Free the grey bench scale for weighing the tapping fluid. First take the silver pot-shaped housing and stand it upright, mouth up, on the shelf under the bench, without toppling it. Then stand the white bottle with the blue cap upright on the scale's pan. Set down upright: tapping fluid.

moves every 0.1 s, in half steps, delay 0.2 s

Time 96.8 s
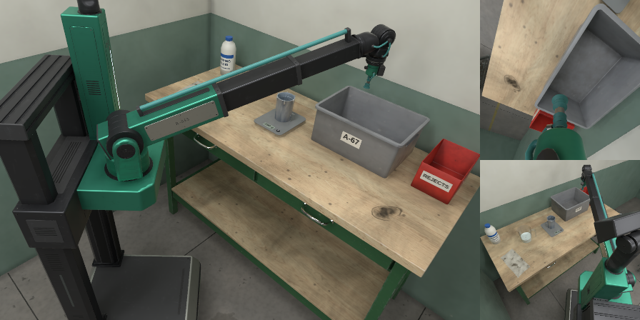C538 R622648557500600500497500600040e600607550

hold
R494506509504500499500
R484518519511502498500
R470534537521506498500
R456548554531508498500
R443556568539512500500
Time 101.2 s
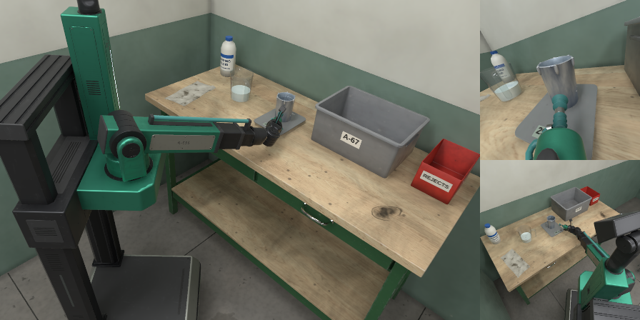C538 R554710606532500595595500468000e518703549

R511502537
R510502529
R508500522
R506500518
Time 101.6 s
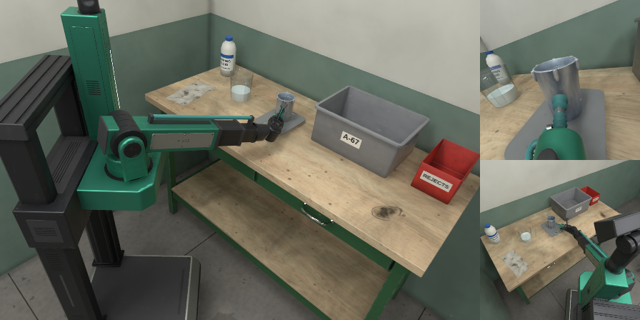C538 R557710614532500595595500468000e520704556

R504500511
hold
hold
R500498500
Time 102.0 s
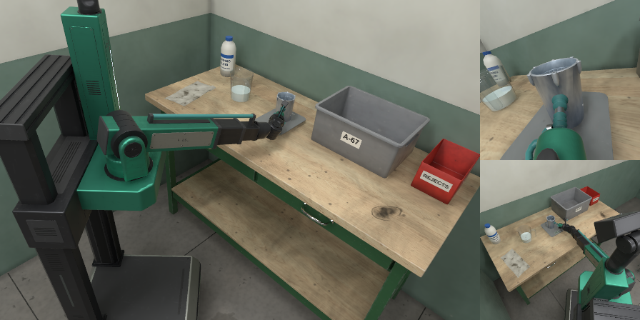C538 R557710616532500595595500468000e521704558

R500482500502500498500
R500462498507500497500
R499436494513500497500
R501416484517498496500
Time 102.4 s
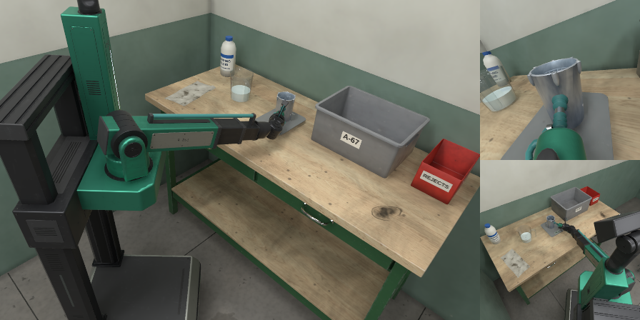C538 R558707616532498595595500468000e521702558

R507398465520498494500
R513396439520498492500
R515412409518498494500
R518434385513496495500
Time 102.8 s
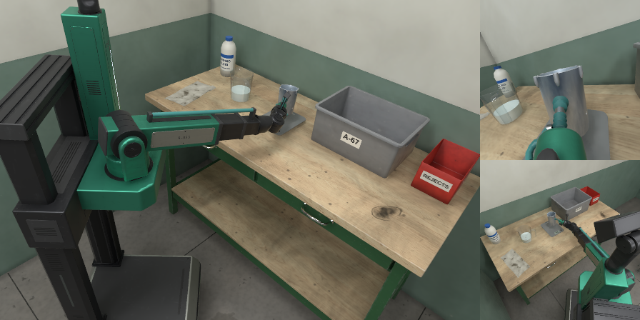C538 R559688609531486594595500469000e523691552

R515464370509496498500
R512486366504496499500
R505498362502494498500
R498500367502494498500
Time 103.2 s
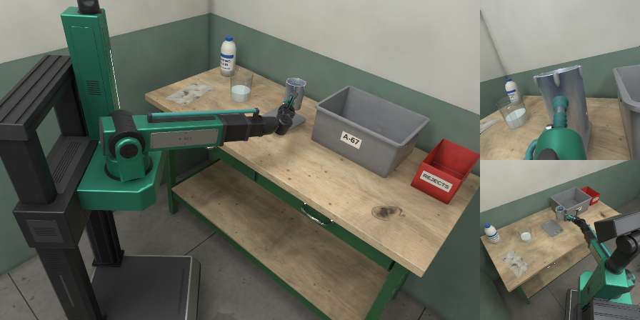C538 R562679587528480594596500471000e525685530

R490500363502496500500
R484500366502496500500
R475500368502494500500
R469500369502494500500
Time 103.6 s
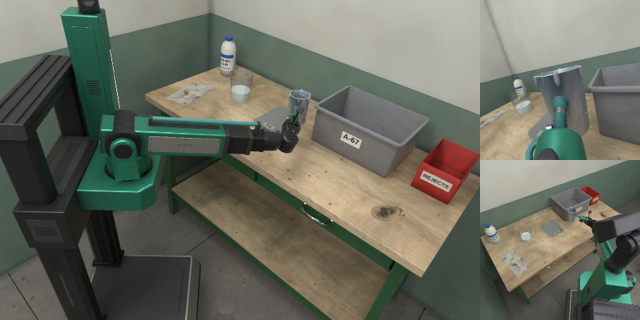C538 R560679555525480595597500475000e524686506

R461500367500494498500
R455498374500494498500
R449500377
R442504379502496500500
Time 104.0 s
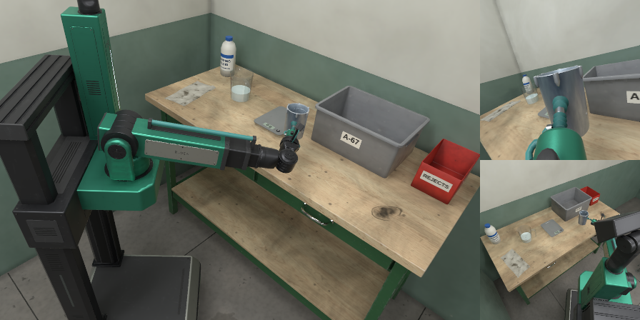C538 R553679528521480596598500479000e518685483

R436516386502494500500
R432534389502494500500
R434560406502494498500
R439584422
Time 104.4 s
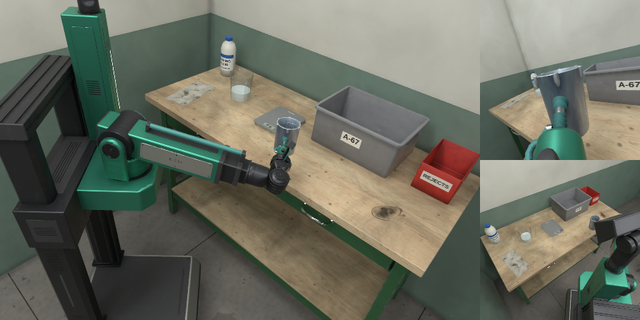C538 R541681506518480596598500481000e508688463

R455606443500496500500
R468622460500496500500
R482632480
R491636492
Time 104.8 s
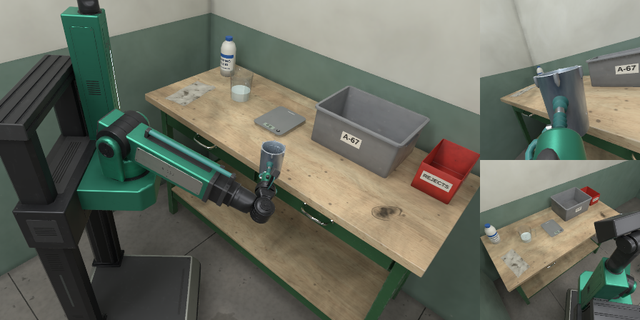C538 R529703490515479597599500484000e500705452

R497640497
R500640500
R502634502
R500634502
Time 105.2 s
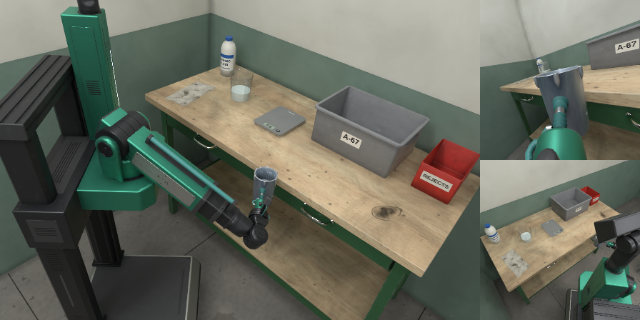C538 R528732489515479597599500485000e501730451

R500638500
R500634500
R500622500
R500606502
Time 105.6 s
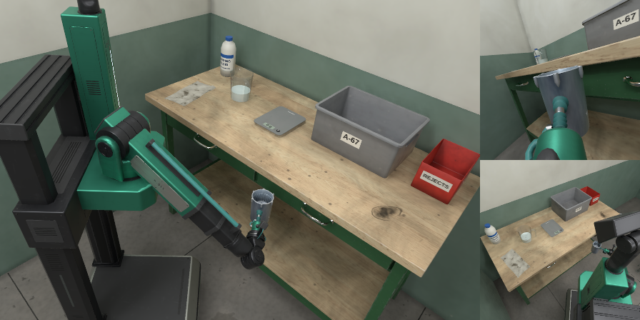C538 R528760489515479597599500485000e504754450

R500572500
R500542500
R498518500
R500508500
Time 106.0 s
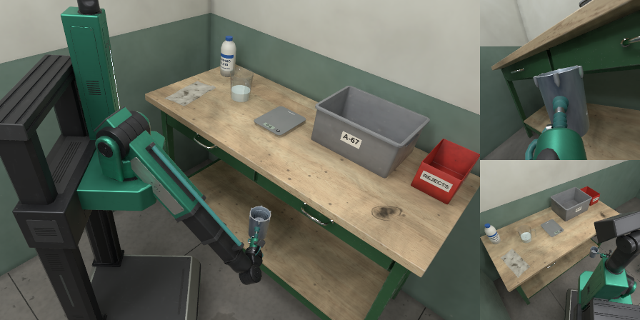C538 R528776489515479597599500485000e505770449

hold
hold
hold
R500502502
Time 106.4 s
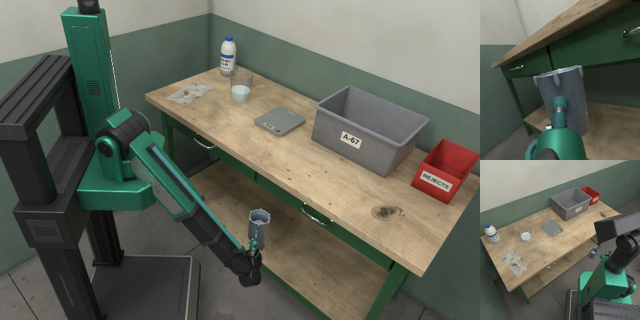C538 R528778489515479597599500485000e505771449

R500516500e500518500
R500534500e502534498
R500548500e500550500
R500550500e500552500
R500544500e502546500
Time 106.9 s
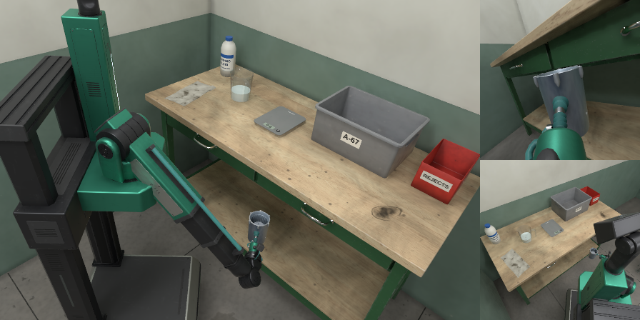C538 R528785489515479597599500485000e505777449

R500536500e500540502
R500522502e500524500
hold
hold
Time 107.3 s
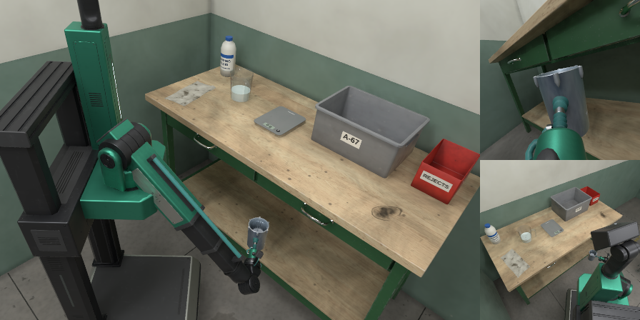C538 R528792489515479597599500485000e505785449

hold
hold
hold
R512512502
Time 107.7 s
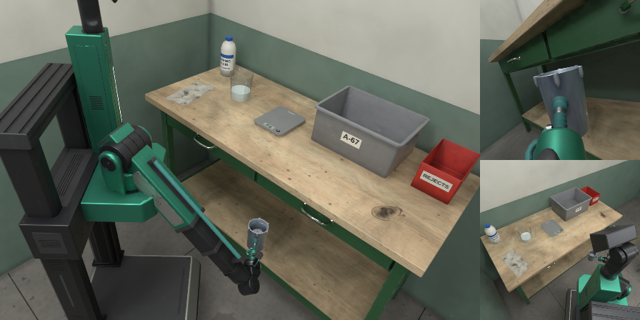C538 R528792489515479597599500485000e505785449

R527528508502502500500
R548550514502504500500
R561564519502506500500
R571574523
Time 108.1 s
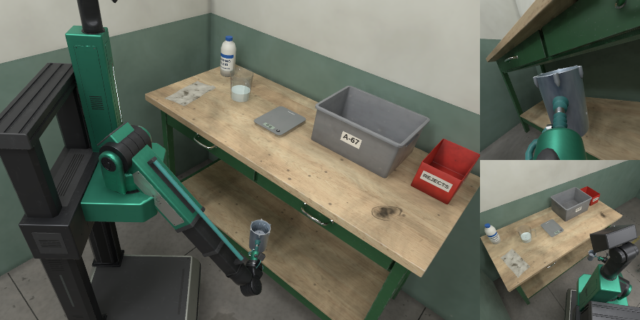C538 R533798490516479596599500484000e509790450

R573578524500506500500
R575580524500506500500
R575580522500506500500
R577580523500506500500
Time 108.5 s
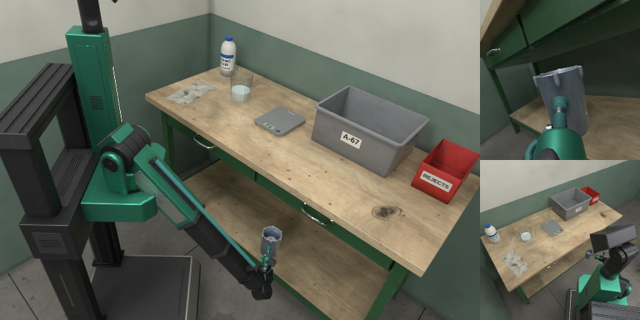C538 R548814495520479596598500480000e522806454

R575578524500506500500
R579580525502506500500
R577580524502506500500
R577580523500506500500
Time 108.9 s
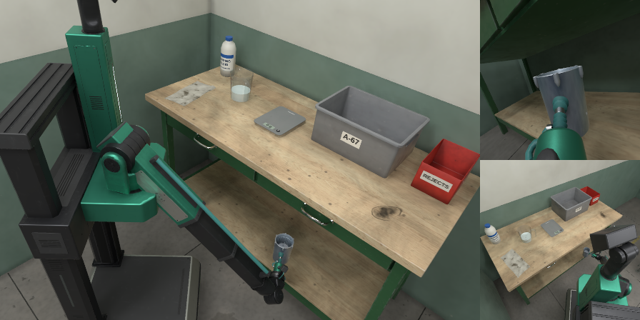C538 R567833501524479595597500476000e537823459

R575580522500506498500
R577582524500506498500
R575582524502506500500
R570582525502506500500
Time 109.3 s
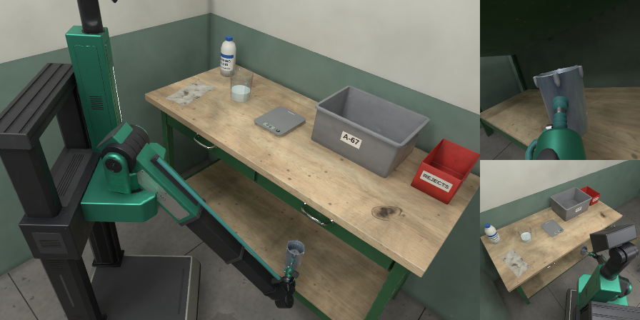C538 R583850506528479594596500472000e551840463

R563582522500506500500
R551578521500504500500
R539572519
R523554515
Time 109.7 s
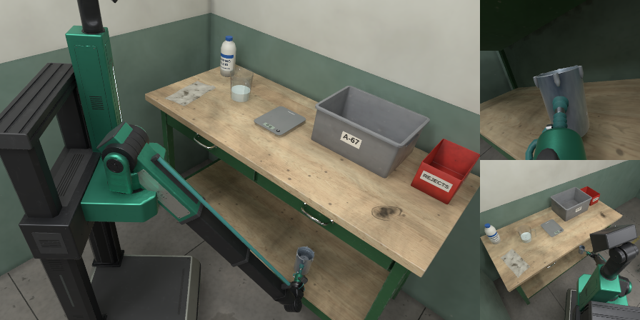C538 R595867511531479593595500468000e563857468

R514538511
R505518505
hold
R500498500
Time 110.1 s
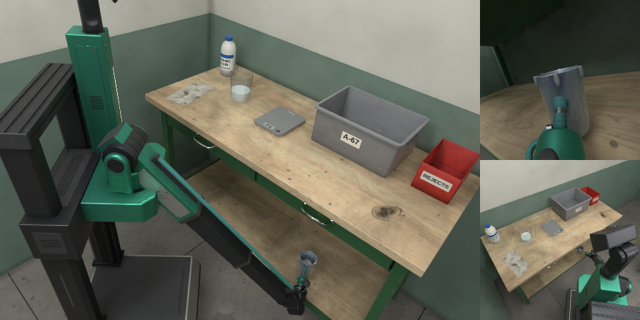C538 R597874513531479593595500468000e566866470

hold
R500500500
R500504500
R500508500
R500510500
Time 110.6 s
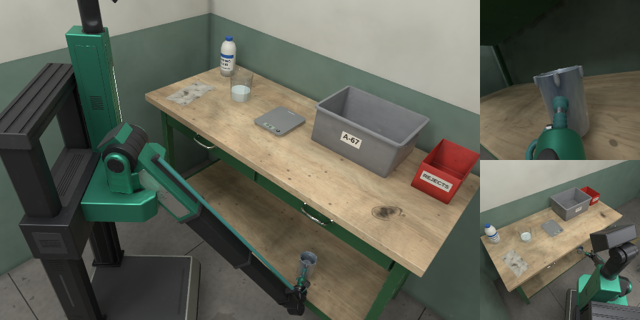C538 R597875513531479593595500468000e566866470

R500510500
R500510500
R500510500
R500514500
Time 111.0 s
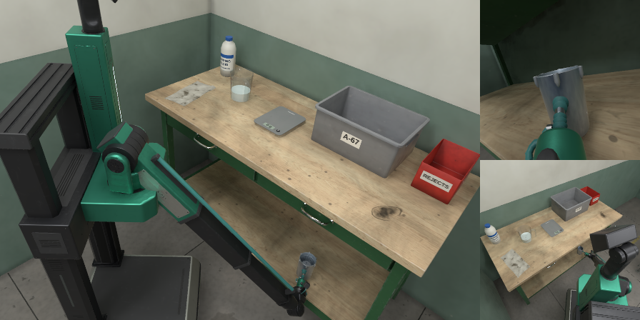C538 R597877512531478593595500468000e566868470

R500500500502500500500
R500498500500500500500
hold
hold
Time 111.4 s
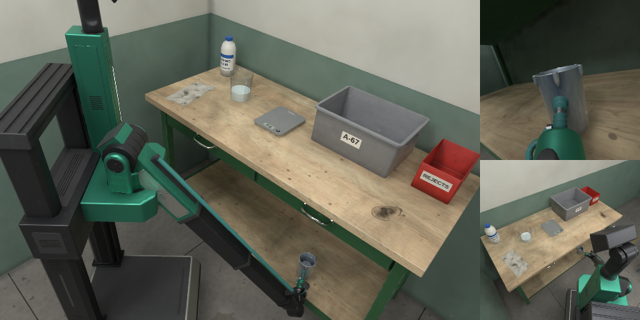C538 R597877512531479593595500468000e566869470

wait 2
R500498500500500500530
R500500502
hold
R500500500500500500500
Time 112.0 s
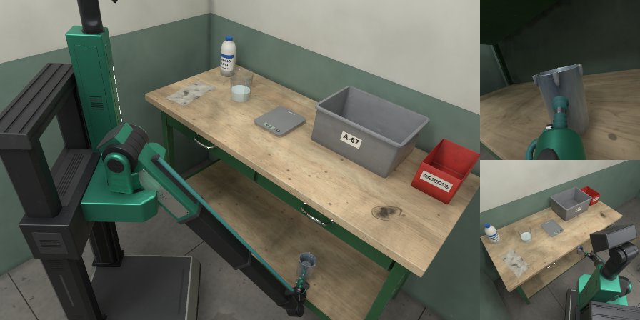C538 R597877512531479593595500468000e566868470

hold
hold
hold
R498496491
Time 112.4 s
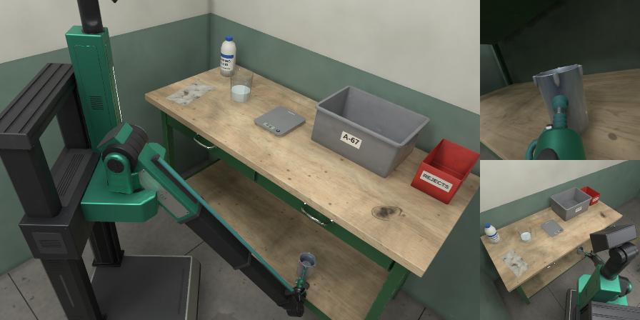C538 R597877512531479593595500468040e566868470

R493492476
R484484452
R472474431
R457452421496498501500
R444428429493496503500
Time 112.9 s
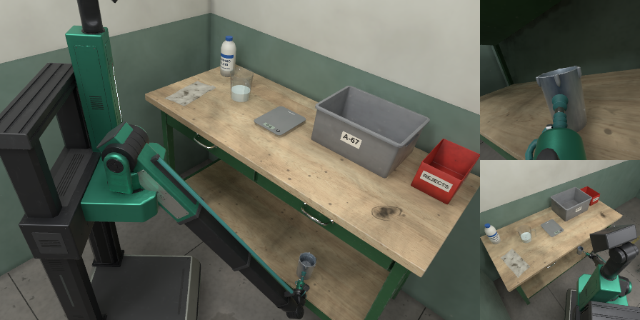C538 R595875505531479593595500468040e563865461

R431406438491494502500
R425394451489492502500
R424390461487492503500
R426388464487492503500
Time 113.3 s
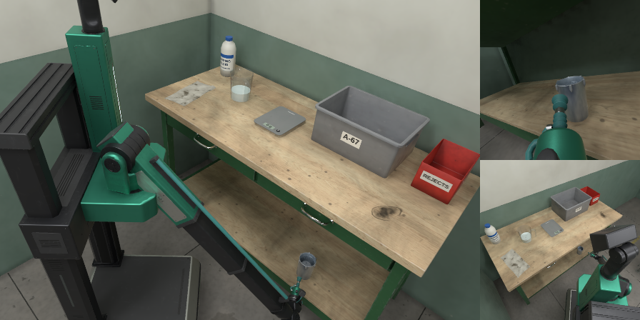C538 R581857490528485595596500472040e551845449

R427390468487492503500
R429388470487492503500
R430384475489494506500
R435384480489494506500
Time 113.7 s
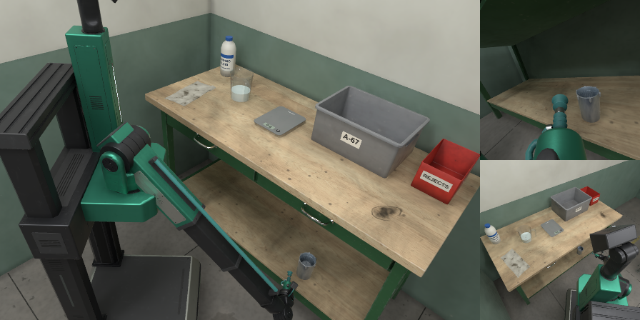C538 R565833483523496597597500477040e538818442

R440378485491494504500
R443374490491494504500
R446374493493496505500
R450370495493496505500
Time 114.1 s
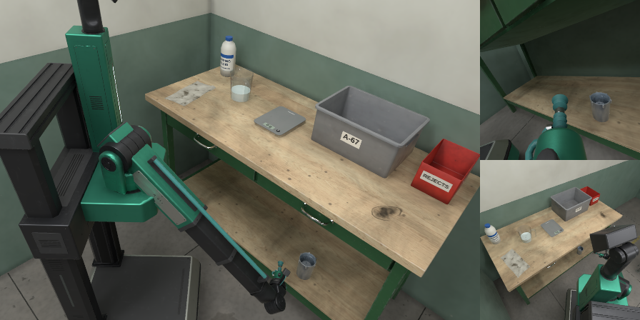C538 R554811480520503598598501480040e526791440

R455370501493496503500
R458370503495498503500
R462370506495498503500
R463366509496498501500
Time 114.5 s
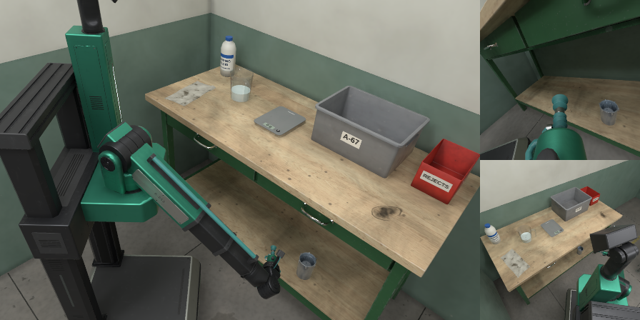C538 R544785479517509598598503483040e516763441

R467366509496498501500
R469368510496498499500
R471366512497498497500
R470366514495498497500
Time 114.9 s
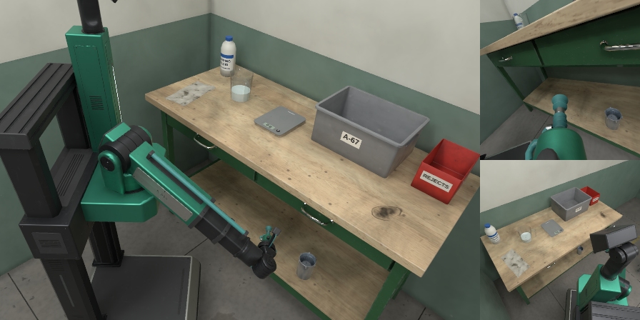C538 R536754481515513598599504484040e508737444

R475384511495500497500
R482406508497500497500
R489440504498500498500
R495472503
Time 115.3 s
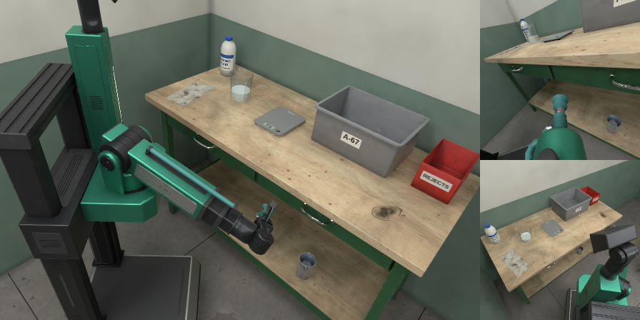C538 R531732483515517597599501485040e502714447

hold
hold
hold
R500494500
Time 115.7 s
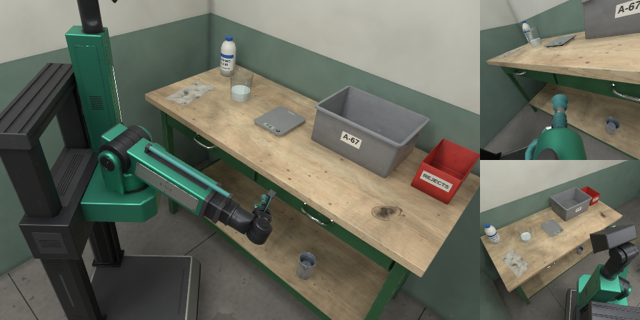C538 R530726484515517597599500485040e501711447

R500482500e500482500
R500466500e502464498
R500452500e500452498
R500450500e500452500
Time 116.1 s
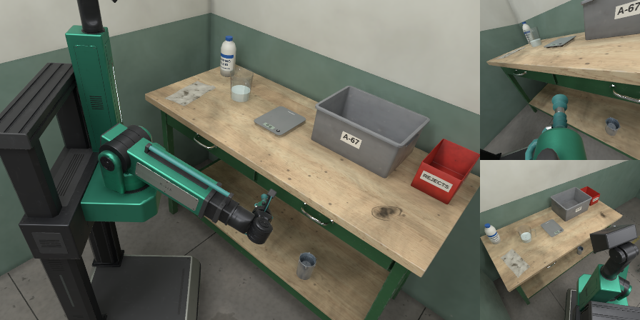C538 R530722484515517597599500485040e501707447

R500458500e500458500
R500464500e502462500
R502462500e502460498
R500466500e500464498
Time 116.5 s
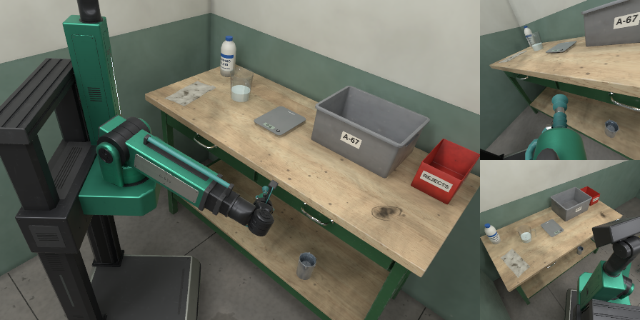C538 R530714484515517597599500485040e501698447

R500484500e502480498
hold
hold
hold
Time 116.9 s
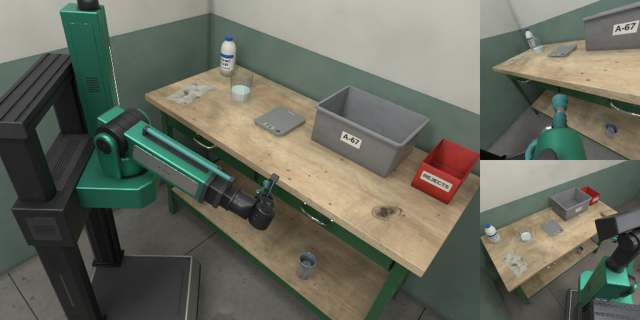C538 R530709484515517597599500485040e501694447

hold
R515488515495494497500
R534476534491486494500
R554462554485480493500
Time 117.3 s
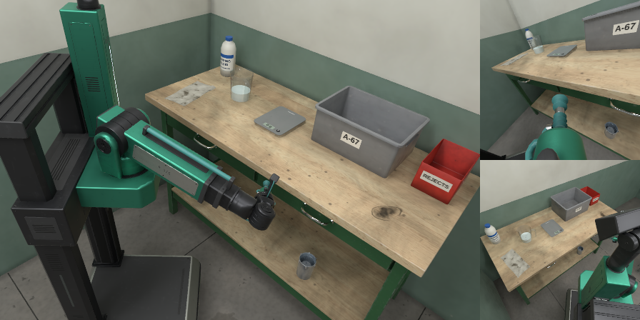C538 R531708485514518597599499486040e502693448

R567454571482476490500
R573448587482474488500
R575446598482472488500
R574444606482474490500
